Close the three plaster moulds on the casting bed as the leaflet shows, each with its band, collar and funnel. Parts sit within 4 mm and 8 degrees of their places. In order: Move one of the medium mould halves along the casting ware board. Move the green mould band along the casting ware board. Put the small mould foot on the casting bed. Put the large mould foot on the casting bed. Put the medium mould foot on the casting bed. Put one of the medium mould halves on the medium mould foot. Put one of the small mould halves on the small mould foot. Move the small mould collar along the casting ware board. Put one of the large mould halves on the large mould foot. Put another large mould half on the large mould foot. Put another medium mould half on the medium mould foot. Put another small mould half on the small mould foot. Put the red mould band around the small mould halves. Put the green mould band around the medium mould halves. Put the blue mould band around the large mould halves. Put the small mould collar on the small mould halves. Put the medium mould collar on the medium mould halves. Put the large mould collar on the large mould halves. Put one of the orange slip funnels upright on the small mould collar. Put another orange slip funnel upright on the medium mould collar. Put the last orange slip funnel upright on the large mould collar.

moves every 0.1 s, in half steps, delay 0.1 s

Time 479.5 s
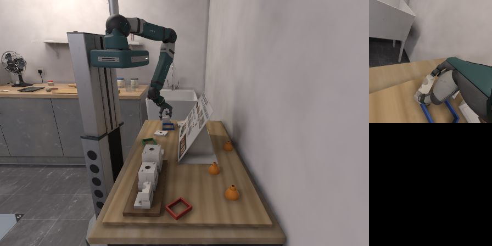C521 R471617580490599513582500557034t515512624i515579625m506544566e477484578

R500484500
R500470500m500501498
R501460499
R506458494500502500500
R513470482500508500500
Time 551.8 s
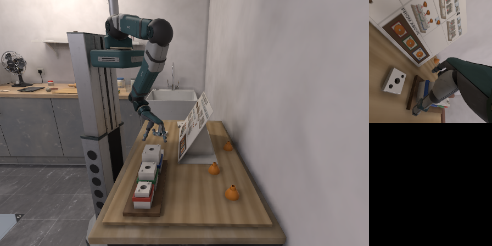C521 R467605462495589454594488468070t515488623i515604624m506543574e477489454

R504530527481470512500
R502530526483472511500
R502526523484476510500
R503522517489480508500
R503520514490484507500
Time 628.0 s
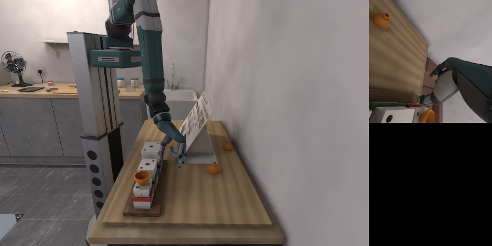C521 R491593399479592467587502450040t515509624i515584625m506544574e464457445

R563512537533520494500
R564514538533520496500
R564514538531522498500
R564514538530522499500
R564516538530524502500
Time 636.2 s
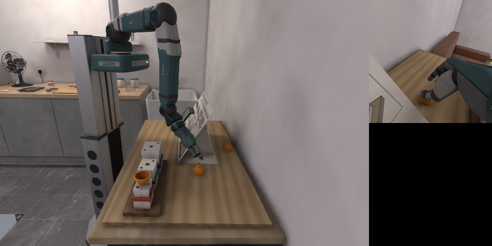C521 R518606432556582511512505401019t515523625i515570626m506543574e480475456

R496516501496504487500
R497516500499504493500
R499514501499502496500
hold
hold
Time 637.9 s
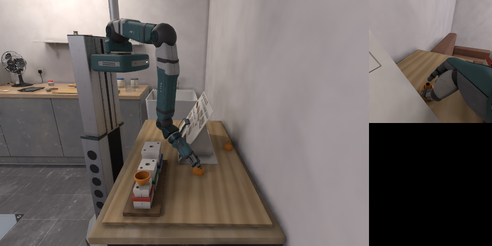C521 R518617432564576506509500400016t515525625i515569626m506543574e480491456

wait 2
R499502499t500506500i500493500
R497502497
Rt500506500i500493500
Rt500505500i501492500
Rt500505500i501493500
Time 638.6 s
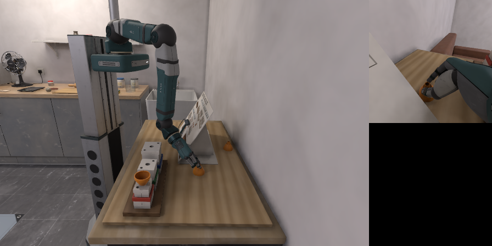C521 R518617431564576505509500400007t515530625i515562626m506543574e480491456

Rt500506499i501492499
Rt501505498i501495498
Rt501508497i501491496m500500498
Rt501512496i502488495m500500497
Ri502489496m500500497
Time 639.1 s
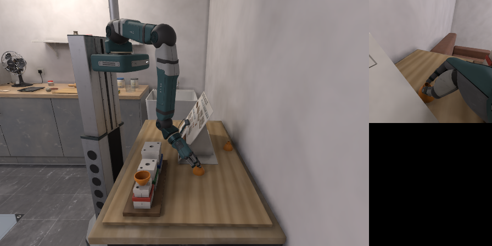C521 R518617431564576505509500400003t515532625i516558626m506543574e480491456

Rm500500497
Rt501511497m500500497
Rm500500497
hold
R500498500i501490497m500500497
R500486500t501510497i501491497m500500497
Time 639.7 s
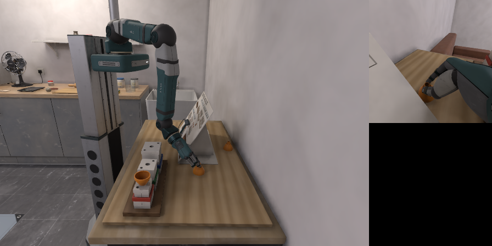C521 R518617431564576505509500400003t515532624i516557626m506544568e480491456

R500474497500498503500t501509497i501492497m500500497
R503472492496494507500m500500497
R506480486493490513500t501508498
R509486480491486517500i501492498m500501498
R510488476490482521500
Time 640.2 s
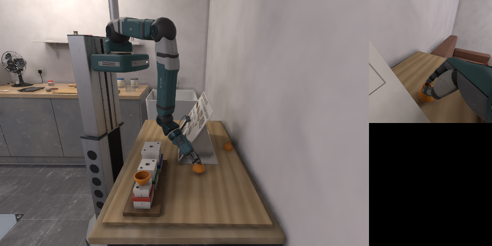C521 R518613430560580506512498401003t515532624i516558625m507544564e480485455

R512488472488480525500
R512488469487478527500
R511488468487476527500
R511488468487474527500
R512488469488474528500
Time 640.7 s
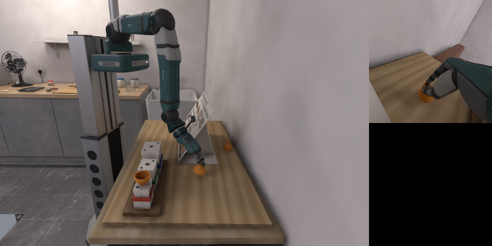C521 R520610422540592505532492406004t516532624i516558626m507545563e479478454

R512490469490474527500
R512494469488474525500
R512498469488474525500
R510504470490474524500
R510508470490474524500
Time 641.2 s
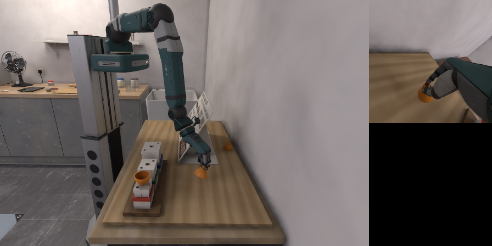C521 R522609414516599502555493417004t516532624i516558626m507545563e478475453

R509510475493476521500
R509508478493478518500
R506510483494482514500
R506514489496486510500
R506522494
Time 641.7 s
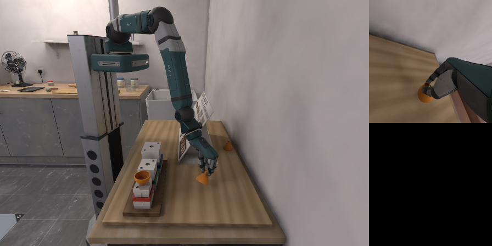C521 R524611408498600496572499431004t516532624i516558626m507545563e477478453

R507526502
R510524510504504496500
R514516514507510493500
R511516517509514492500
R508516514509514492500
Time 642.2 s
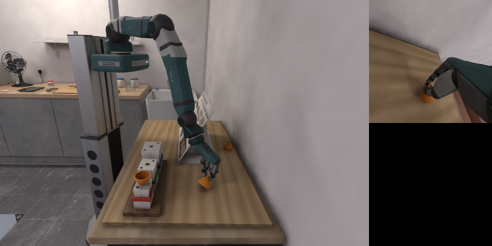C521 R526616409498600498572500431004t516532624i516558626m507545563e478484454

R507518510509514492500
R505520509509514492500t499507498
R504520510509514492500
R503518509506510492500
R506510506503506494500i501495498m500500501
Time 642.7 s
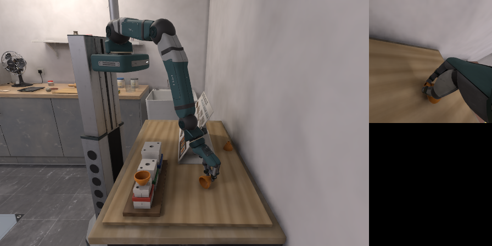C521 R529620412506600505563500422002t515533624i516557626m507545563e479488455

R506510506t500506499
Ri501494498
R501502501m500500501
hold
hold
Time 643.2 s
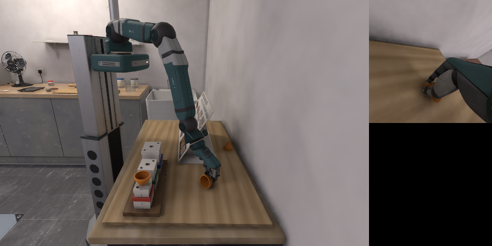C521 R530622413508599506561500421004t515532625i516558626m507545564e480490455

Rt500504499i500496499
Rt500499500i500499500
Rt500498500i500502500
Rt500496500i500504500
Rt500490499i499512499m500500502
Rt500479499i499523499m500501503
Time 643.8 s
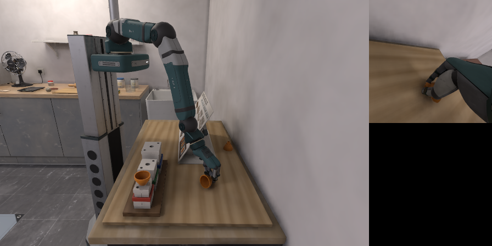C521 R530622413508599506561500421007t515530625i516560626m507545565e480490455

Rt500478500i499524500m500499506
Rt500485500m500499507
hold
Rm500500503
Rm500500502
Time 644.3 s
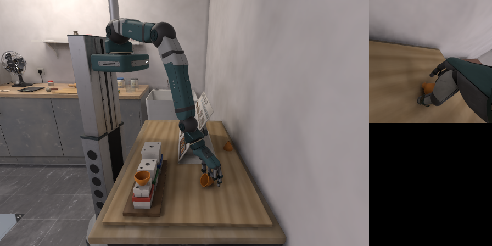C521 R530622413508599506561500421042t515507624i515587626m507544572e480490455

hold
R500494500
R500482500
R501474496
R507472490
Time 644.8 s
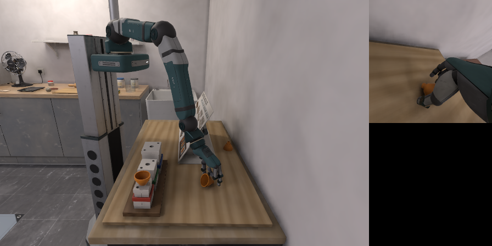C521 R530621413508599506561500421043t515507624i515587626m507544574e480488455

R506468489
R499462493
R487466496499500501500
R475478494499500504500
R472490491499500504500
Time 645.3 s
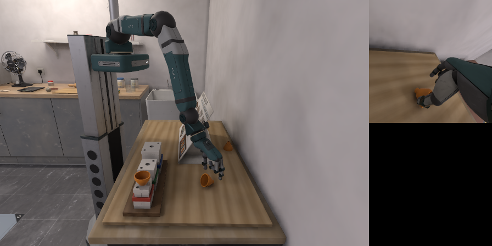C521 R530612411508600505561500420043t515507624i515587626m507544574e479480455

R476502490497500503500
R483508494
R489510497
R493506498
R497504500
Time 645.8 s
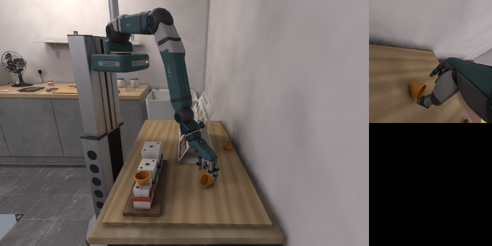C521 R524612409506600504561500421043t515507624i515587626m507544574e477479453

hold
hold
hold
R500486500
R500474500501502499500
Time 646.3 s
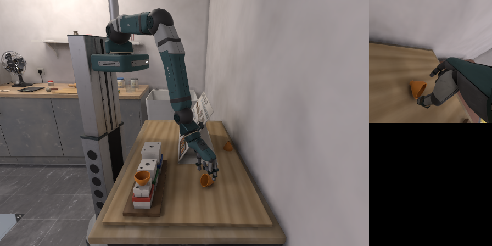C521 R524612409506600504561500421043t515507624i515587626m507544574e477479453

R497478500504508496500
R496492501506514492500
R496500501507520487500
R494504503509522486500
R494504503509520486500
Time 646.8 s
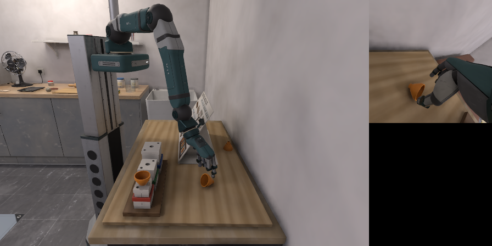C521 R523609409514599507551499414043t515507624i515587626m507544574e477476452

R496504501507518487500
R496508501504514490500
R499512501504510493500
R499514501
R499514501
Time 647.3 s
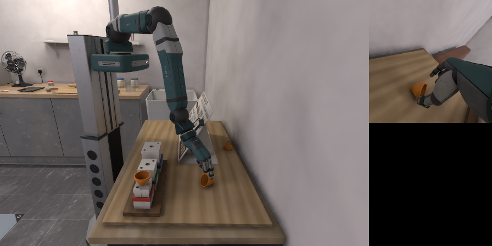C521 R523611410524597510539500408043t515507624i515587626m507544574e476478452

hold
hold
hold
R497518500500502497500
R497534500501504496500
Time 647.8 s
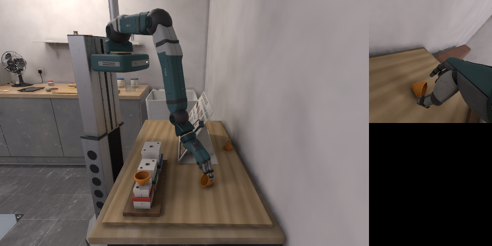C521 R523613410524597510539500408043t515507624i515587626m507544574e476479452

R497536500
R499528499
R500520500
R500514500500500500500
R500506500
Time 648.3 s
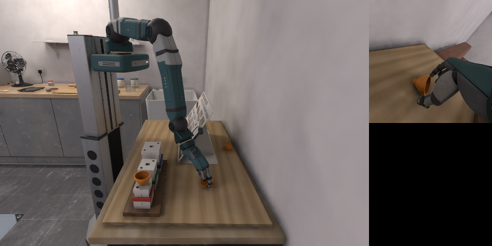C521 R522620410525596510537500407043t515507624i515587626m507544574e476487452

hold
hold
R500500500
Rt500505500i500497500
R501502499
R500504497t500505500
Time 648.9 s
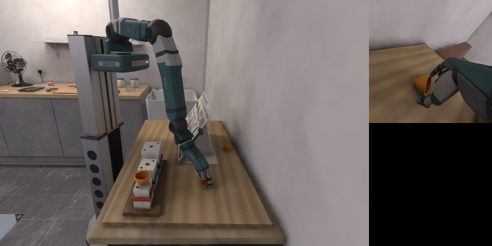C521 R522621410525596510537500407041t515509624i515586626m507544574e476488452

Rt500504500i500497500
Rt500503500i500496500
Rt500503500
Rt500503500i500496500
Rt500503500i500495500
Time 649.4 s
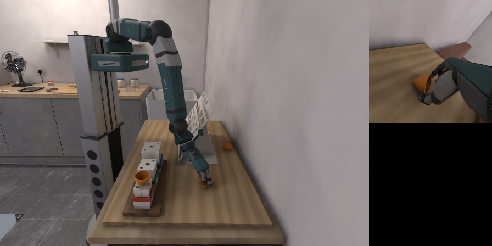C521 R522621410525596510537500407033t515514624i515581626m507544574e476489452

Rt500504500i500494500
Rt501500500i501498499
Rt501505499i501495499m500500499
Rt501509499i501492499m500500497
Rt501511499i501491499
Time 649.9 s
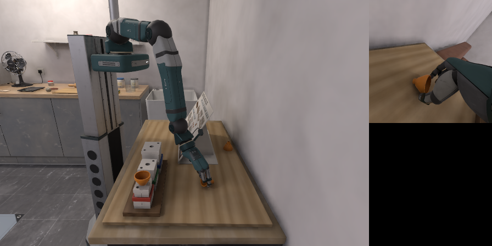C521 R522621410525596510537500407030t515515624i515578625m507544574e476489452

Rt500511499i501489499m500500497
Rt500511499m500500497
R500496500m500500497
R500484500m500500497
R497472500
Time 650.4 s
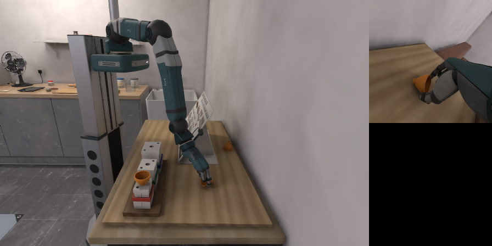C521 R522621410525596510537500407029t515517624i515577625m507544569e476488452

R492466500496496501500m500500497
R483464500491490505500
R472466499486484508500
R460468499481482512500m500500497
R453468501479478515500
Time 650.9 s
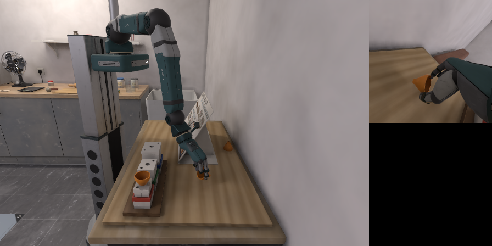C521 R518612409520598504545494411029t515517624i515577625m507544565e475479451

R452466499477478517500
R450464500477478517500
R449464499476478518500
R448466500476478518500
R448466500477478519500
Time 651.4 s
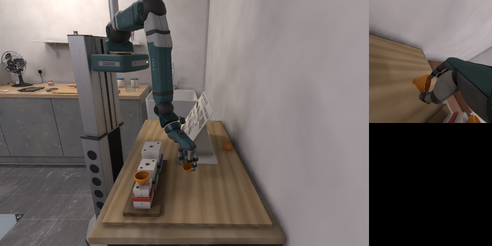C521 R504603409506599485563485424029t515517624i515577625m507544563e471469448

R449466499476478521500
R449466499476478521500
R448466500476480521500
R448466498477482522500
R446468499477482522500
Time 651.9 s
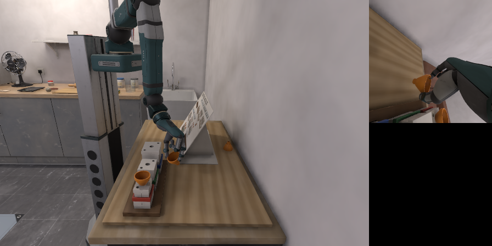C521 R490593408493593464580483442028t515517624i515577625m507544563e465461447

R446468499476482524500
R448470500476482524500
R449476499478484524500
R451488498480486522500
R455496496481488521500
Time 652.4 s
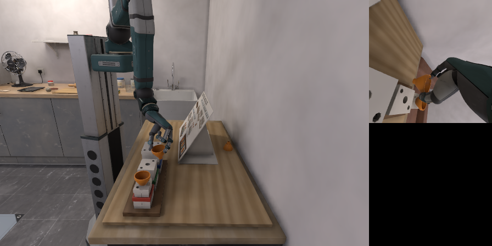C521 R476586408482581444590491458028t515517624i515577625m507544563e460455445

R462502498484490518500
R469506499487492515500
R475510500488494511500t502511499m500501500
R483514500493496507500
R492516500496498504500
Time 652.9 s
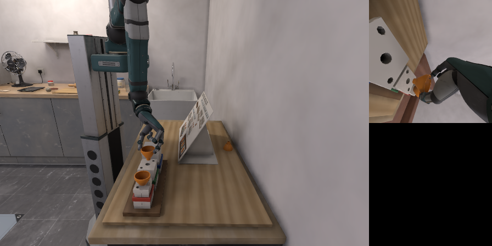C521 R468586407476570432594499466029t515517624i515577625m507544563e456459442

R496512499
R499508499
hold
hold
hold
R501504501503500500500
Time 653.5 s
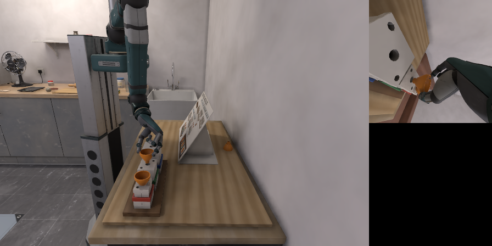C521 R467589407476568431594500466029t516517625i515577625m507545563e456462441

R500510503
R500510503503500500500
R500508500
R500508500t500511498
R500508500
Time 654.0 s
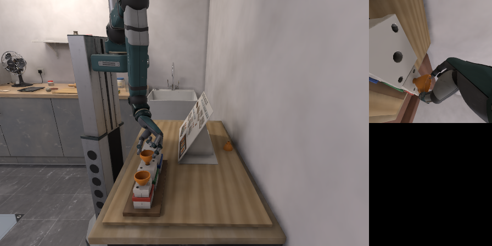C521 R467591407475570432594500466029t515517624i515577625m507545563e456463441

hold
hold
hold
R499502501
R499500501
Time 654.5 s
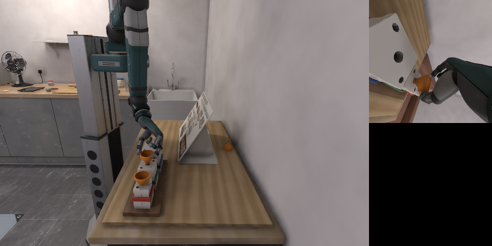C521 R467591407475569432594500466028t514517624i515577625m507545563e456464441

R499500501
hold
hold
R499502501497500500500
R499502501494500497500
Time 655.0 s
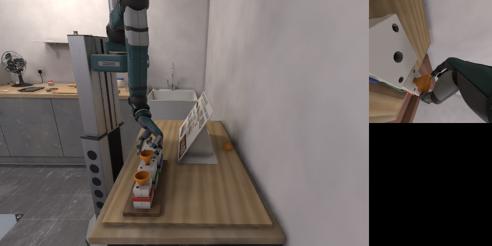C521 R467591407475569432594500466028t514517624i515577625m507545563e456464441

R500504500494500497500
R500506500
R500508500
R500510500t504510499
R499510501
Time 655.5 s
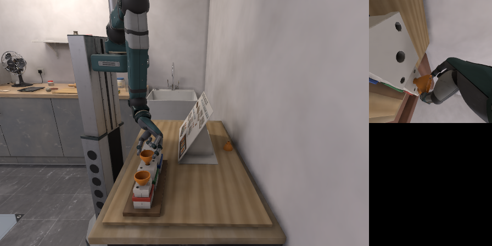C521 R467592407477567430594498466028t513518624i515577625m507545563e457466440

hold
Rt504511499i501488499
hold
hold
R501500501
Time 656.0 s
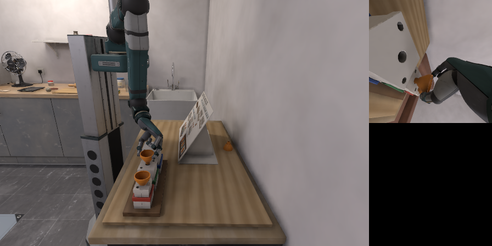C521 R467592407476567430594498466027t513518624i514577626m507545563e457467440

R501498501
hold
hold
hold
R499502499494498500500
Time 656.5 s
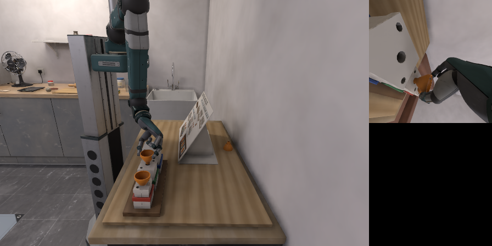C521 R467592407477568430594498466028t515517624i514576626m507545563e457466440

R499502499492498500500
R497502500492498500500
R500504500493498501500
R500504500
R500506500497500500500
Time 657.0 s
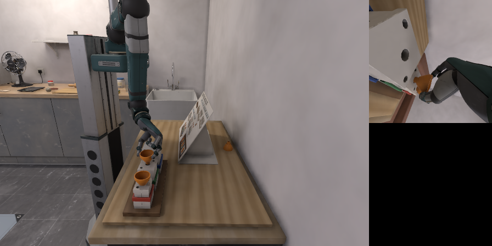C521 R467592407477563426595496468028t515517624i514576626m507545563e457469440

R500510500
R500512500
hold
Rt500510498i501491498
Rt500506499i501495499
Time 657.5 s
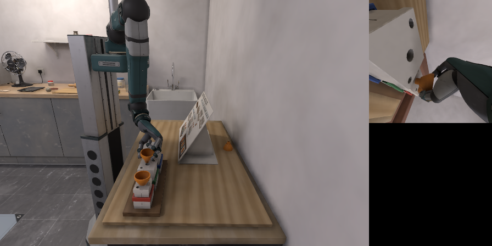C521 R467594406478563425595496468023t516521624i515572626m507545563e457471440

Rt499505499i500496499m500500501
Ri501496500m500499502
Rm500499503
hold
R500498500
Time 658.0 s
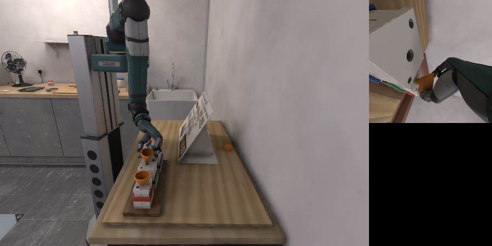C521 R467594407478563425595496468022t515521624i515573626m507544565e457471440

hold
hold
hold
R500502497497502497500
R502502493495504491500
R502502490493504490500
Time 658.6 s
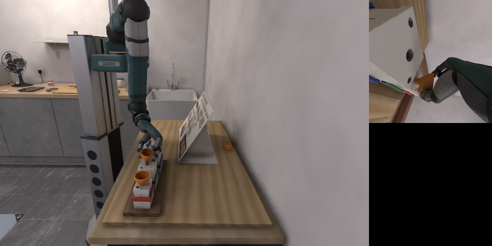C521 R467593406478562425594494468022t515521624i515573626m507544566e457472439

R502502490495504491500
R502502493496504493500
R500502494496502493500
R500502497
R500504497499500499500
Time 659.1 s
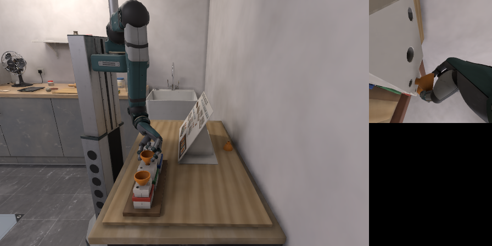C521 R467594404480560423593486465022t515521624i515573626m507544566e456476439

R500506500
R500508500
hold
hold
hold
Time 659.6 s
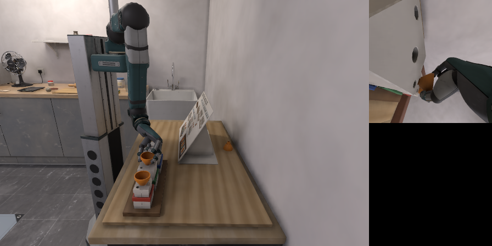C521 R467595404480560422593485465022t515521624i515573626m507544566e456478439

R499504501
R499508501
R500510500
R500508500
hold
hold
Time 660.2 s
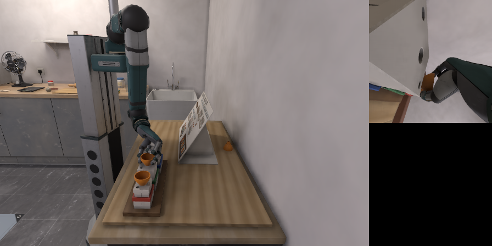C521 R467597404480560422593485465021t515521624i515572626m507544566e456479438

hold
Rt500502500i500498500
Rt500499500i500500501
Rt500498500i500502500
Rt500496500i500504500
Rt500489500i500512499m500500502
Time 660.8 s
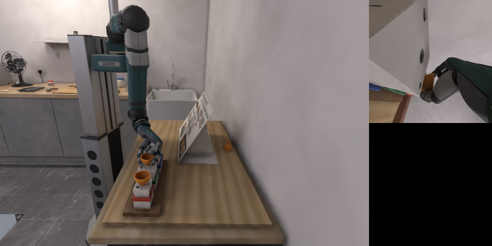C521 R467597404480560422593485465023t515520624i515573626m507544566e456479438

Rm500500505
Rm500500506
Ri500502500m500500505
Rm500500503
Rm500500502
